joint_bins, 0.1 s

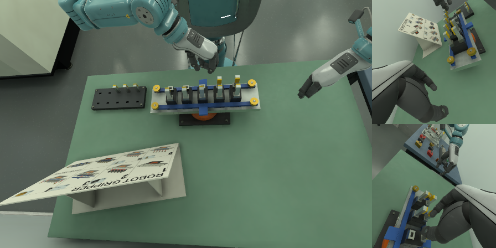R joints 99 34 -74 103 92 -68 -1, 497 -41 222, 1 0 -100, 35 94 0, 13, tips 15 27 124, 16 66 125, 7 43 71. L joints 101 58 -87 89 109 -62 -33, 560 264 173, 0 0 -100, -50 86 0, 24, tips 16 -20 124, 15 -74 125, 6 -44 74. Torso joints 246. Base. Camera 850 -27 678, -36 -13 -92, -2 99 -13

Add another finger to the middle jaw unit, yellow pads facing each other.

130 142 126 146 110 123 168 34 128 128 128 128 128 128 128 128 129 128 128 128 128 128 128 128 64 128 128 128 128 128 128 128 128 128 128 128 128 128
